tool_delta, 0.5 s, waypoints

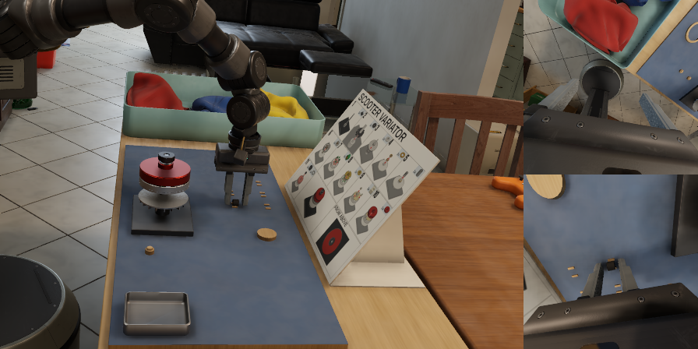R 24 593 1212, 0 100 0, -99 0 -17, 28. L -319 299 1624, 0 100 0, 52 0 -85, 110. Base. Camera 623, 5 40 92, 99 -13 0

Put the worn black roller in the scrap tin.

R501501501500500500492 L500500500 B500500500
